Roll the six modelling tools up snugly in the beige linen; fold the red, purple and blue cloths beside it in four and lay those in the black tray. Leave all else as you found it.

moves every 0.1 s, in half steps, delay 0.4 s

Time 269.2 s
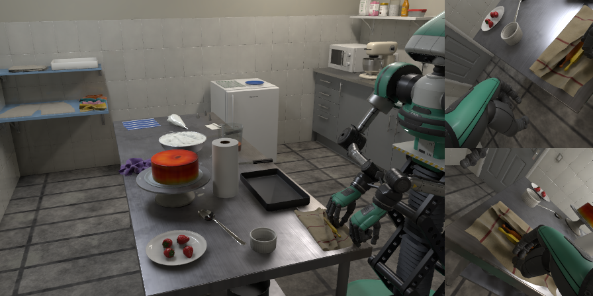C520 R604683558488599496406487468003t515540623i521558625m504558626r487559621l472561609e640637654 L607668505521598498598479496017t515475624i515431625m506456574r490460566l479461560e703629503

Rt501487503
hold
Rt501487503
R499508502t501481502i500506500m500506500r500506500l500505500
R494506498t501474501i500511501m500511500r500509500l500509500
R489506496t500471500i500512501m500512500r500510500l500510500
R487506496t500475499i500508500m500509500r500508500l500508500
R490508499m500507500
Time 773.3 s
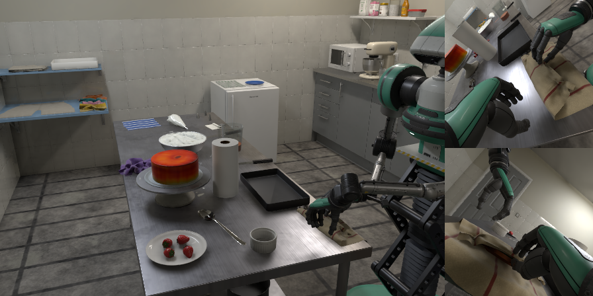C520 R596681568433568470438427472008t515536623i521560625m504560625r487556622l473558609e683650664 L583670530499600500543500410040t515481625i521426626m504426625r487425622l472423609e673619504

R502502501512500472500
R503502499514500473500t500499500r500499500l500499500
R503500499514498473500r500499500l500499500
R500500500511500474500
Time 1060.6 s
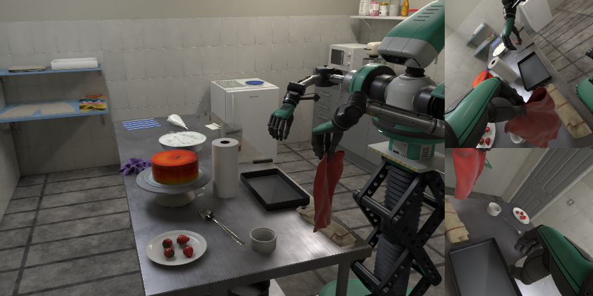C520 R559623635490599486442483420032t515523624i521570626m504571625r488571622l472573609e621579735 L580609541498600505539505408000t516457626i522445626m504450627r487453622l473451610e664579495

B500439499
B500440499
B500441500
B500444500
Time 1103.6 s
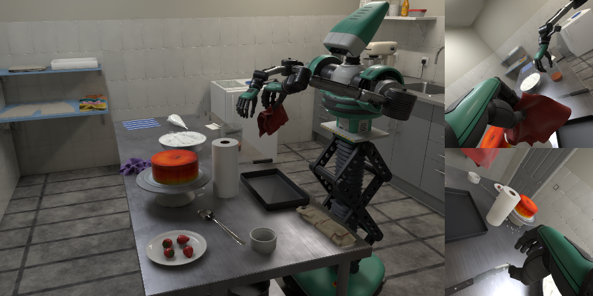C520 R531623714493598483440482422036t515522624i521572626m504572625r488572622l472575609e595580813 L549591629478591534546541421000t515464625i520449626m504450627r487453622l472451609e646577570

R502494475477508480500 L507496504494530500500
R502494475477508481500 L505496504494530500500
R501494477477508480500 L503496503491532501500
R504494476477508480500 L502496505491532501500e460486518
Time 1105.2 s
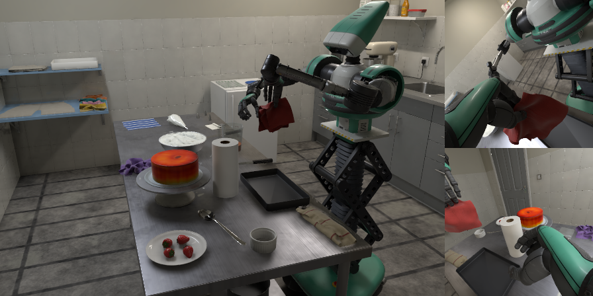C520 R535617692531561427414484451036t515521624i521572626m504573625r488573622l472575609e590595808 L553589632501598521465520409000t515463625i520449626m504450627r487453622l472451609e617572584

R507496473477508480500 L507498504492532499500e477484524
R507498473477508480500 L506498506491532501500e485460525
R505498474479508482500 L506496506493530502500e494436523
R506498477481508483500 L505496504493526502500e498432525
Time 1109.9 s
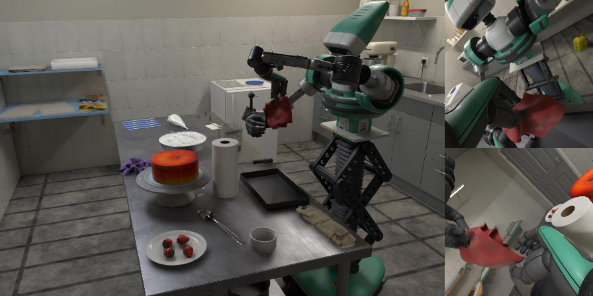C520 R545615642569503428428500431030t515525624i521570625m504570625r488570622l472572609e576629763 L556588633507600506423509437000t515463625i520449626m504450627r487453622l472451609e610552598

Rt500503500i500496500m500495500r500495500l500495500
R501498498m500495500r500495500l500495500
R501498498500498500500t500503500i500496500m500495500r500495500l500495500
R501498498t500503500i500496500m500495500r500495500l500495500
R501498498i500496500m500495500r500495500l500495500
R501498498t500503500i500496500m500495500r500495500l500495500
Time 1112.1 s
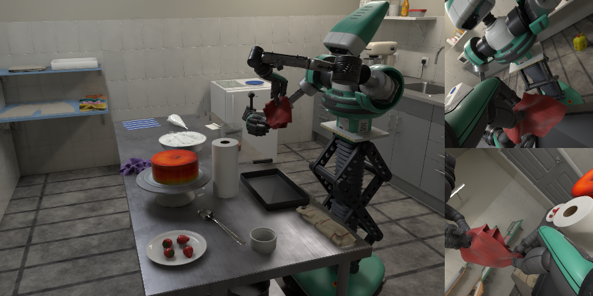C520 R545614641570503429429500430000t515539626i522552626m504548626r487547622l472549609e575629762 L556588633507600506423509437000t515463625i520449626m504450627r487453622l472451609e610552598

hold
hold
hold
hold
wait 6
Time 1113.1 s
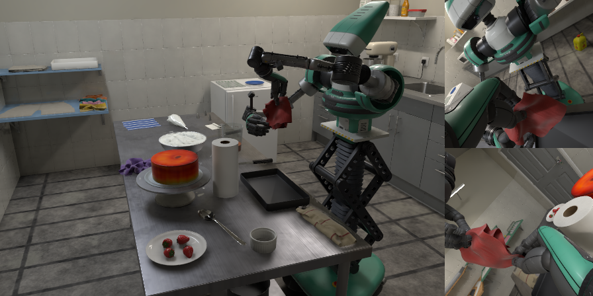C520 R545614641570503429429500430000t514539625i520551626m504548626r487547622l472549609e575629762 L556588633507600506423509437000t515463625i520449626m504450627r487453622l472451609e610552598

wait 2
Lt502484494i501508497m501504496r500496500l499497501
Lt501499498i502494500m500490500r499487501l498487501
Lt500512499i501484500m500481498r499479501l499480501
Lt499517500i500482500m500485499r500477501l501479500
Li500484500m500488499r501487499l502488499
Li500492500m500493500r501494499l502493499
Lt500502500m500496500
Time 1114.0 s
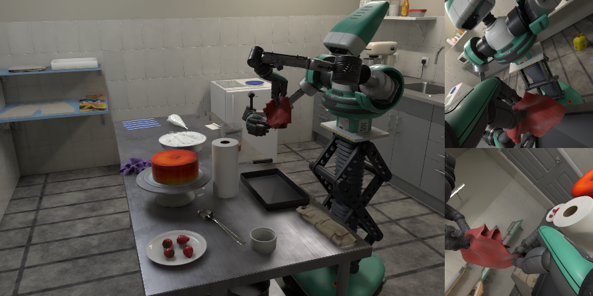C520 R545614641570503429429500430000t514539625i520551626m504548626r487547622l472549609e575629762 L556588633507600506423509437007t516464624i521443626m504441626r487441623l470439610e610552598

L500498500
hold
hold
L502498501
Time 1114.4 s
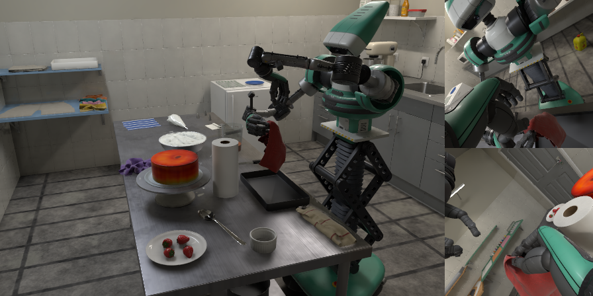C520 R545614641570503429429500430000t514539625i520551626m504548626r487547622l472549609e575629762 L556588633507600506423509437036t515479624i521427626m504428625r488427622l473426610e610552598

R503500499
L501496498
L501494496e503488503
R500498500 L502492494498498499500
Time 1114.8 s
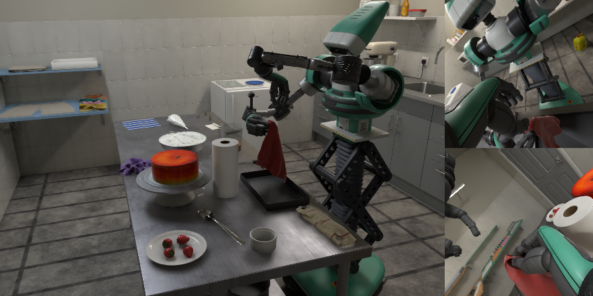C520 R545614641570503429429500430000t514539625i520551626m504548626r487547622l472549609e575629762 L556588633507600506423509437036t515479624i521427626m504428625r488427622l473425609e610552598

R499494502501502503500 L504488493498494499500
R501488504505502504500 L509484486500486500500
R502484505506504506500 L512474477500478500500
R504478508508504507500 L517468468500472500500
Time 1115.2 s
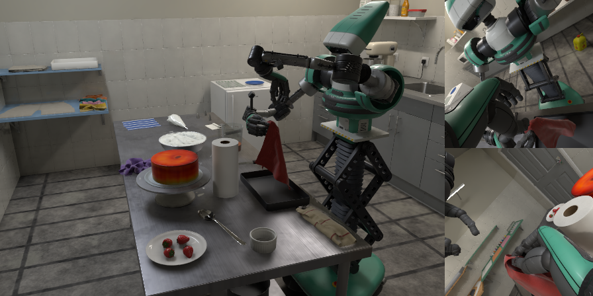C520 R545614641570503429429500430000t514539625i520551626m504548626r487547622l472549609e575629762 L556587633507600505423509437036t515479624i521427626m504428625r488427622l473425609e610550598

R501470509509504510500 L521466463500468500500
R501468509513506511500 L520470460500464500500e548488466
R504468508514508513500 L518474460500462500500e550490466
R504468508516508514500 L516484461500462500500e547496468
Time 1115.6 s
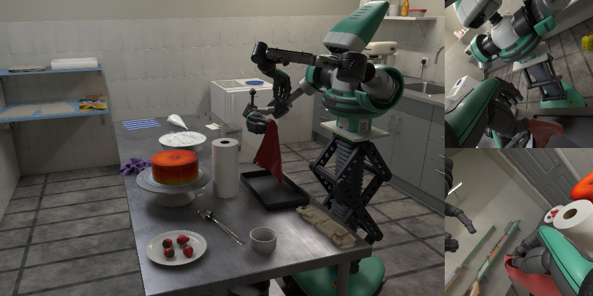C520 R546611642568509427427500432000t514539625i520551626m504548626r487547622l472549609e573626765 L559582628506600506433509426036t515479624i521427626m504428625r488427622l473425609e615549594

R502466507518508515500 L514492460500464500500e546502469
R502466505518510517500 L512500460500464500500e546506469
R504466506519510517500 L512502460500464500500e548508470
R505466504519510517500 L513502462500464500500e550508473
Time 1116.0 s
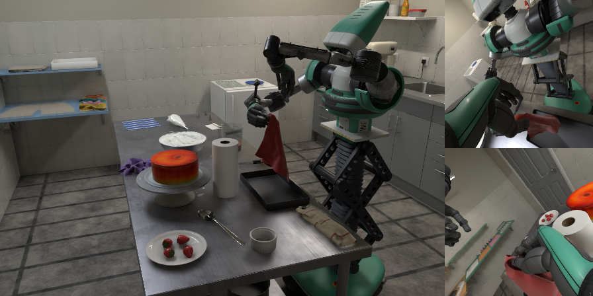C520 R546605644562525425423500436000t514539625i520551626m504548626r487547622l472549609e568617770 L563577619504600507458508410036t515479624i521427626m504428625r488427622l473425609e625547586

R505466504519510517500 L513504462500462500500e549510475
R505464504519510517500e480454497 L511504462499462502500e551512475
R503466503522510516500 L511502462499464502500e548512478
R503466503522510516500 L511500462500464500500e544512481
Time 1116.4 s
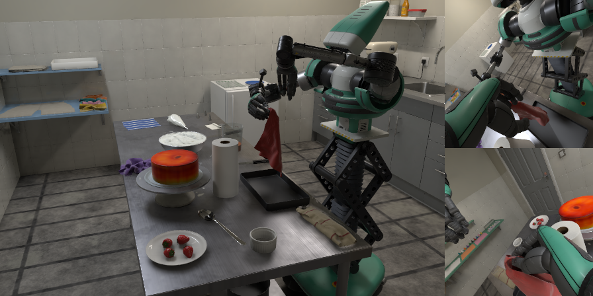C520 R546599645554540426419499441000t514539625i520551626m504548626r487547622l472549609e564606773 L565577612502600508480508402036t515479624i521427626m504428625r488427622l473425609e635549580

R503466503519510517500 L514502460500464500500e547520480
R503466503519512517500 L513504462502464501500e545528480
R506468502519510517500 L510506465502464501500
R504470501519510517500 L506512470503464499500
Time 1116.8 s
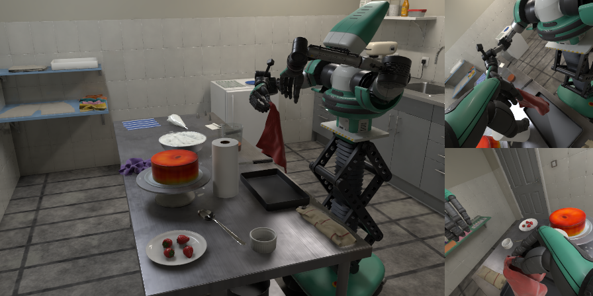C520 R546592646541558430415497448000t514539625i520551626m504548626r487547622l472549609e560597772 L567578603499600508510508401036t515479624i521427626m504428625r488427622l473425609e645551576

R502476501520510515500 L504516476505464498500
R503480499520510515500 L501522484508464496500
R503482499520510515500 L498526487508464496500
R505482498520508515500 L497528490508464496500
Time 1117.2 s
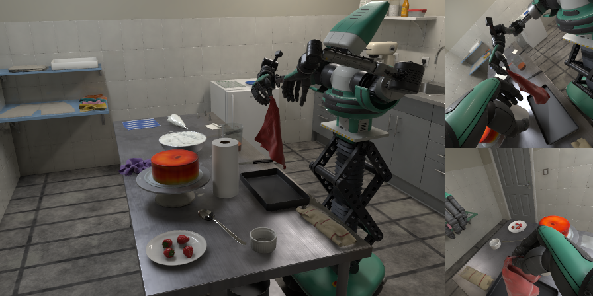C520 R547587646529570435412493453000t514539625i520551626m504548626r487547622l472549609e557590768 L569579596497600509533509406036t515479624i521427626m504428625r488427622l473425609e654556572

R505482498518508515500 L499528491508464496500
R503482497518510515500 L498528493509464499500
R503482499520510515500 L498528493509464499500
R505482498520510515500 L496528492510466497500
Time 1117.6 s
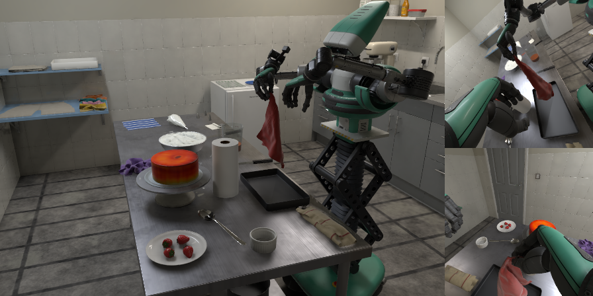C520 R547583646516582444410490458000t514539625i520551626m504548626r487547622l472549609e555582762 L568585594497599514557513419036t515479624i521427626m504428625r488427622l473425609e661561570

R503482497520510515500 L497528490510466497500
R503482497520508515500 L497528490510464497500
R503484497518508515500 L497528490508464496500
R503484497518510515500 L497528490508464496500
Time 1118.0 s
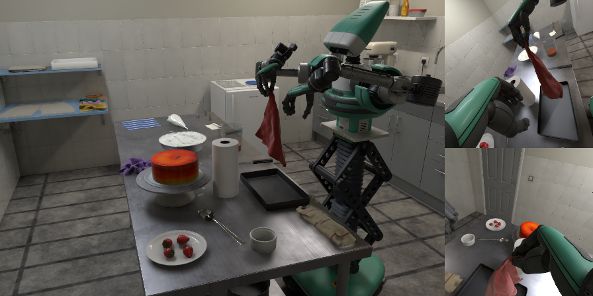C520 R547580646504590456408485463000t514539625i520551626m504548626r487547622l472549609e553575755 L568591592495598519576516437036t515479624i521427626m504428625r488427622l473425609e667567569

R503484497520510515500 L498530493510464497500
R503484497518508515500 L498530495510466497500
R503488497516508514500 L497528497512468496500
R501490498513506511500e508472475 L497528501516472495500
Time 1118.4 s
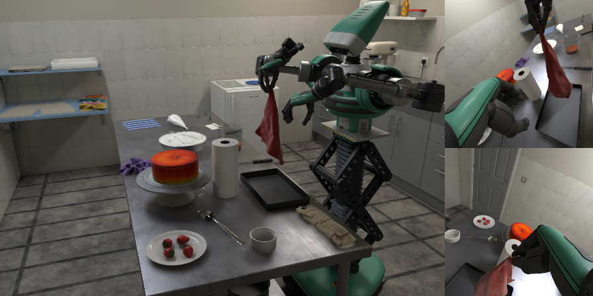C520 R547577646491594468408480467000t514539625i520551626m504547626r487547622l472549609e554567747 L567597590492597524590517460036t515479624i521427626m504428625r488427622l473425609e673572569

R501494498510504508500e507476486 L496530505522478497500
R500494500505504504500 L495532509527482496500
L496530511531486496500
L495530513533488497500
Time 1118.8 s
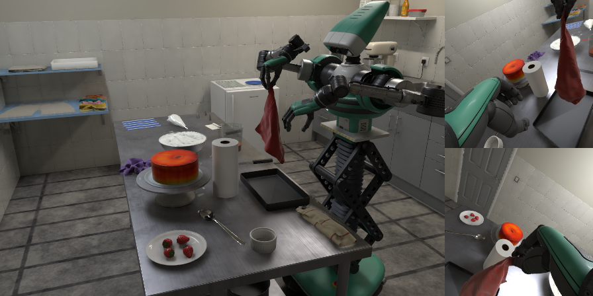C520 R547574646480596481408475469000t514539625i520551626m504547626r487547622l472549609e555561741 L566603590489594531597517483036t515479624i521427626m504428625r488427622l473425609e677576570

L495530515535488497500
L494530517537490498500
L495530515535490497500
L495532515535490497500
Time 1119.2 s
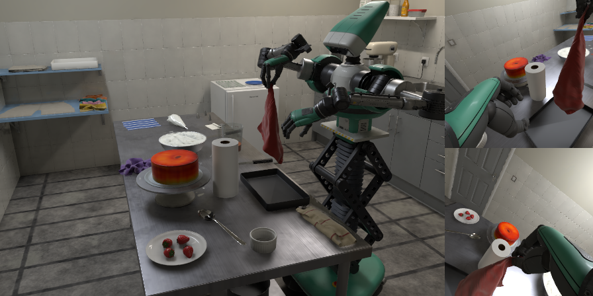C520 R547574646478596483408474471000t514539625i520551626m504547625r487547622l472549609e556559740 L565610593487585552599516499036t515479624i521427626m504428625r488427622l473425609e679578570

L496530518535488497500
L495532520535488497500
L493532519535490497500
L494528513528492497500
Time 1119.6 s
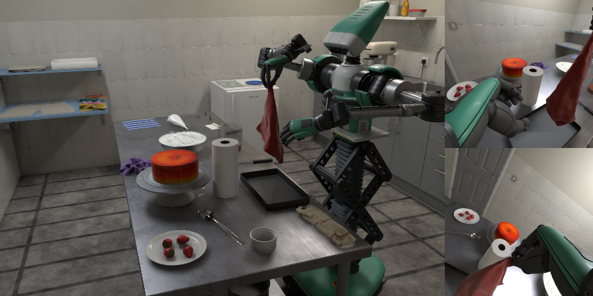C520 R547574646479596483408474471000t514539625i520551626m504547625r487547622l472549609e556559740 L564615597484571569599513509036t515479624i521427626m504428625r488427622l473425609e679579570

L496518507520492498500
L499510504513494500500
L501508504511496499500
L501508504509498499500e496504501
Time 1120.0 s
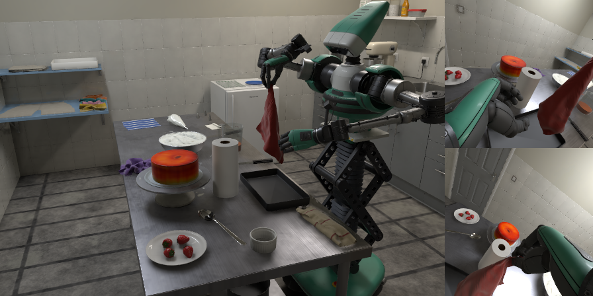C520 R547574646479596483408474471000t514539625i520551626m504547625r487547622l472549609e556559740 L562621601480553582598507519036t515479624i521427626m504428625r488427622l473425609e677580570

L499506504507498498500e496504499
hold
L500502500
hold
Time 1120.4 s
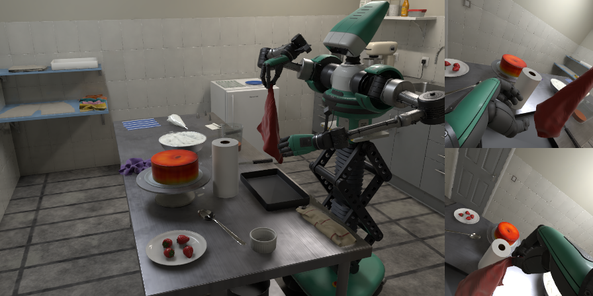C520 R547574646479596483408474471000t514539625i520551626m504547625r487547622l472549609e556559740 L562623602478546586597505522036t515479624i521427626m504428625r488427622l473425609e677580570

hold
hold
hold
hold
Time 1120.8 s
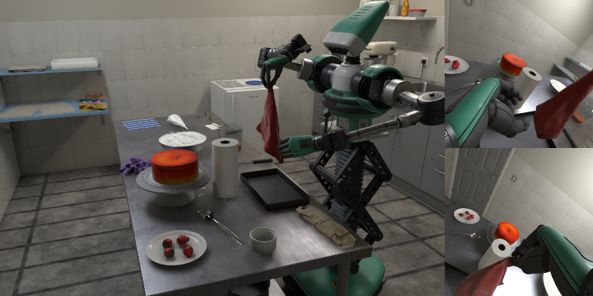C520 R547574646479596483408474471000t514539625i520551626m504547625r487547622l472549609e556559740 L562623602478545586597504523036t515479624i521427626m504428625r488427622l473425609e677581570

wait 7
R500500500502496501500
R500500500502492501500
R500500500504484499500
R499502502507478498500
R499502502507474498500
R497500501507470498500
R497500501508468496500
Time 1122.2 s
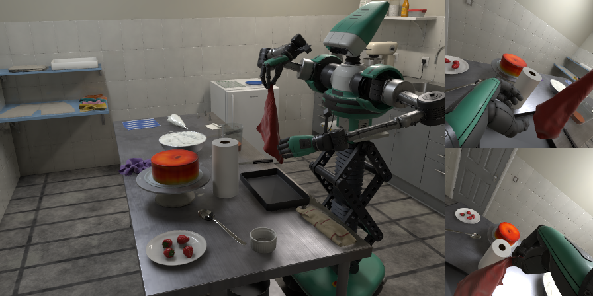C520 R547574646479597484410475465000t514539625i520551626m504547626r487547622l472549609e555559741 L562623602478545586597504523036t515479624i521427626m504428625r488427622l473425609e677581570

R497502501510466497500
R497502501510466497500
R498502499510466497500
R498502499508468496500
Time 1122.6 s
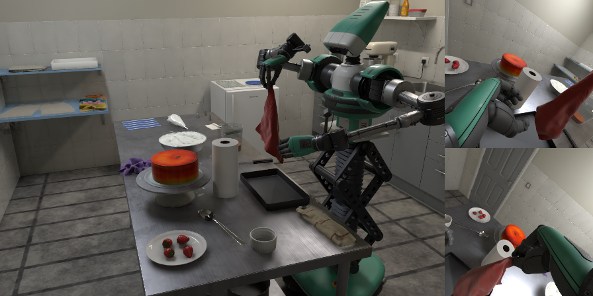C520 R547574646483598485418478448000t514540625i520551626m504548626r487547622l472549609e555562745 L562623602478545586597504523036t515479624i521427626m504428625r488427622l473425609e677581570

R500502500507468498500
R497502501507468498500e499506510
R499502502510466497500
R499500502510466497500
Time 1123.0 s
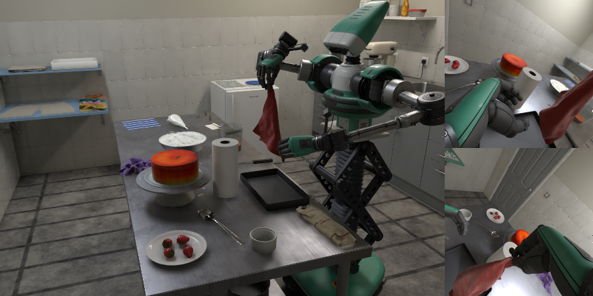C520 R547575646490599489435485426000t514540625i520551626m504548626r487547622l472549609e554565747 L562623602478545586597504523036t515479624i521427626m504428625r488427622l473425609e677581570

R500502500510466497500
R500502500508468496500
R499504502508468496500
R497502501510468497500
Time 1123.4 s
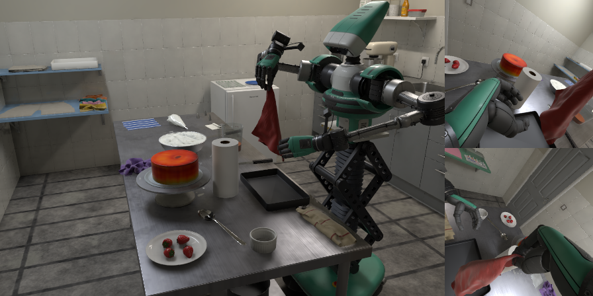C520 R546576647493600493452491413000t514540625i520551626m504548626r487547622l472549609e554566748 L562623602478545586597504523036t515479624i521427626m504428625r488427622l473425609e677581570

R498502499510466497500
R500504500510466497500
R500504500509468499500
R498502499509468499500
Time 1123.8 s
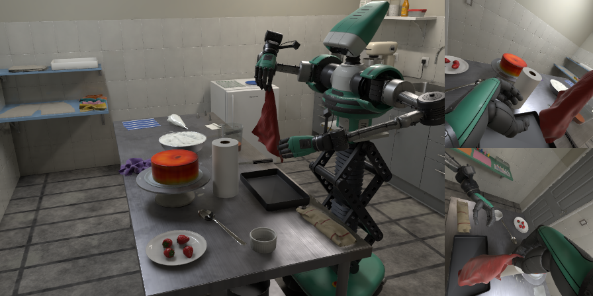C520 R546576647496600498473497404000t514540625i520551626m504548626r487547622l472549609e554568746 L562623602478545586597504523036t515479624i521427626m504428625r488427622l473425609e677581570

R498502499509466499500
R500502500509466499500
R502502501508468501500
R502502501508468503500
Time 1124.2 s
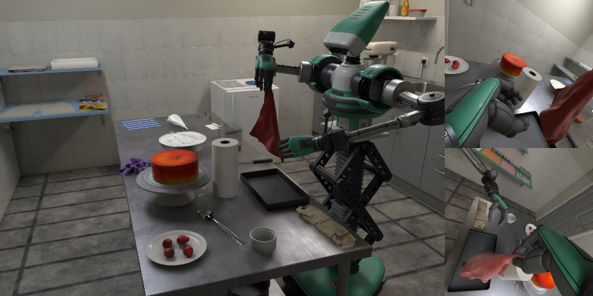C520 R546577647497600504497504400000t513540625i520551626m504548626r487547622l472549609e554569741 L562623602478545586597504523036t515479624i521427626m504428625r488427622l473425609e677581570

R500502500507468504500
R500502500506468506500e505488480
R502500501506466506500
R502500501506466506500
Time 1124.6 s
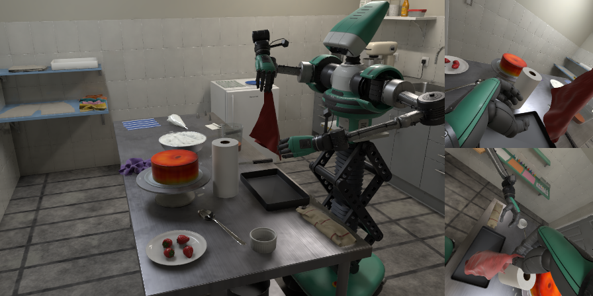C520 R546578647496599509521510403000t513540625i520551626m504548626r487547622l472549609e554568736 L562623602478545586597504523036t515479624i521427626m504428625r488427622l473425609e677581570

R502502501506468508500
R502502501506468508500e506484487
R501502503506468506500e508474490
R501500503506466506500
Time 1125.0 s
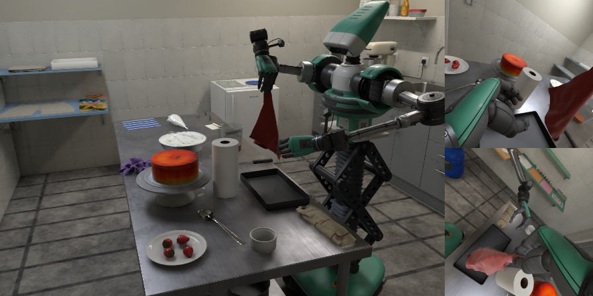C520 R546578647489599512544516411000t513540625i520551626m504548626r487547622l472549609e555567731 L562623602478545586597504523036t515479624i521427626m504428625r488427622l473425609e677581570

R501502503506466506500e508482484
R504502501506468506500e509476486
R504502501508468507500e512472489
R501502503506468508500
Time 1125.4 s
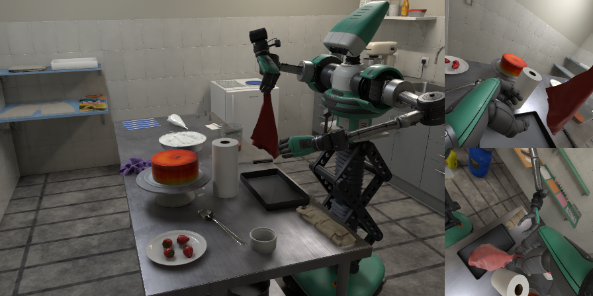C520 R546578648481597513562522425000t513540625i520551626m504548626r487547622l472549609e557563728 L562623602478545586597504523036t515479624i521427626m504428625r488427622l473425609e677581570

R501500503506466508500e509482486
R501502503506466506500e511480487
R502502501506468506500e512478489
R501502503506468506500
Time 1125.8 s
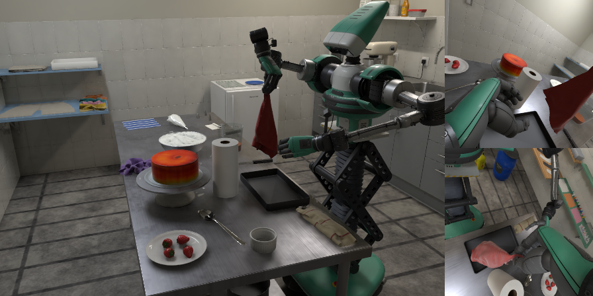C520 R546579648472595511578530445000t513541625i521551626m504549626r487547622l472549609e559558725 L562623602478545586597504523036t515479624i521427626m504428625r488427622l473425609e677581570

R501500503506466506500e511484487
R502502501506466506500e512480489
R501502503506468506500
R503502503506472506500e509484492
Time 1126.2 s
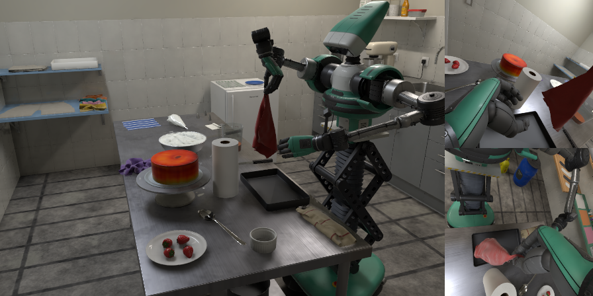C520 R546579648465593508587536467000t513541625i521551626m504549626r487547622l472549609e561555723 L562623602478545586597504523036t515479624i521427626m504428625r488427622l473425609e677581570

R501504503504476506500e510482497
R499500502502482505500
R500500500501488503500
hold
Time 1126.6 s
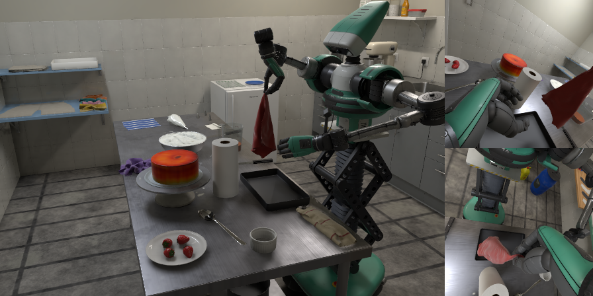C520 R546580648460592503591540487000t513541625i521551626m504549626r487547622l472549609e563551721 L562623602478545586597504523036t515479624i521427626m504428625r488427622l473425609e677581570

hold
hold
hold
hold
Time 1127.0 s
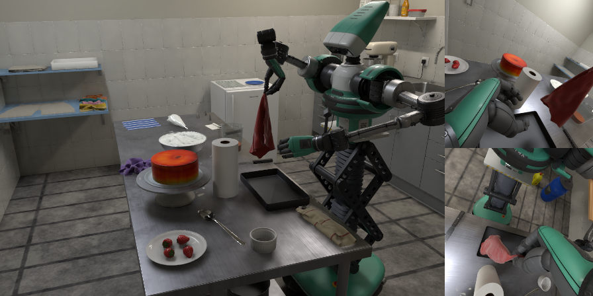C520 R546580648457590500590543499000t513541625i521551626m504549626r487547622l472549609e564550720 L562623602478545586597504523036t515479624i521427626m504428625r488427622l473425609e677581570

hold
hold
hold
hold
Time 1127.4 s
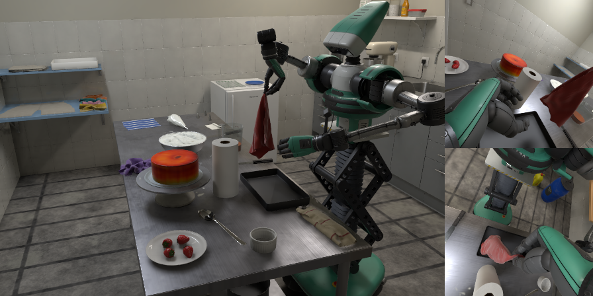C520 R546580648457590500590543499000t513541625i521551626m504549626r487547622l472549609e564550720 L562623602478545586597504523036t515479624i521427626m504428625r488427622l473425609e677581570

hold
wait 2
Le500502500
Le500502500
Le499502502
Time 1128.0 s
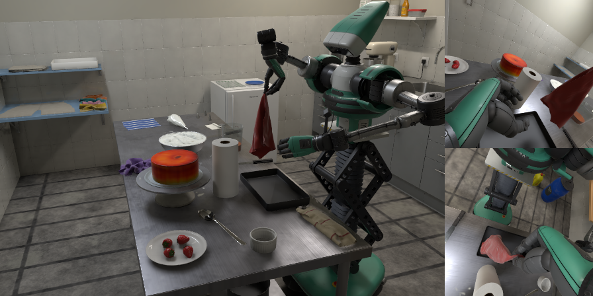C520 R546580648457590500590543499000t513541625i521551626m504549626r487547622l472549609e564550720 L562623602478545586597504523036t515479624i521427626m504428625r488427622l473425609e677581570

Le499500502
Le499500502
Le499500502
Le499502502
